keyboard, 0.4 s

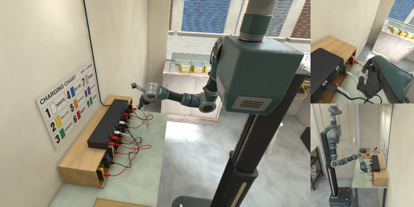R -83 610 907, -39 92 -1, 7 5 100, 4, tips 18 33 106, 18 60 108, 7 45 63, -10 43 56, -22 42 51. Base. Camera 731, 2 54 84, 100 -3 0

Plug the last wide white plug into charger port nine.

> a32 r7 s16 q2 x4
